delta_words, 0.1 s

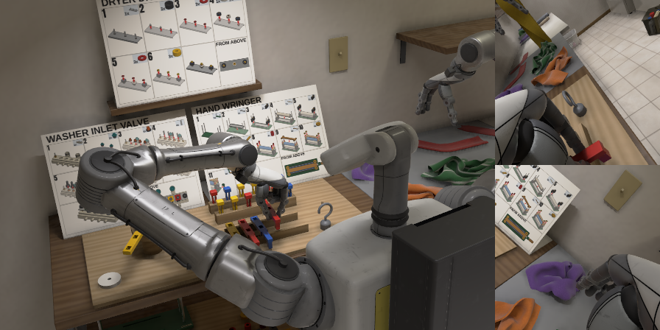R 486 576 1475, 0 100 0, -46 0 89, 104, tips 9 -10 133, 25 112 135, 7 113 135, -11 113 131. L 12 729 1255, 0 100 1, -93 0 -38, 0, tips 17 -38 134, 18 -62 135, 7 -47 74, -11 -43 66. Base. Camera 826, -3 42 91, 100 8 0

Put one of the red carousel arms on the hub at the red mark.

R right 0 tipaway 0t500500500 L left 36 up 35 near 1 ccw 8 open 1t503472487i504528487m500500497r500499497 B500500500
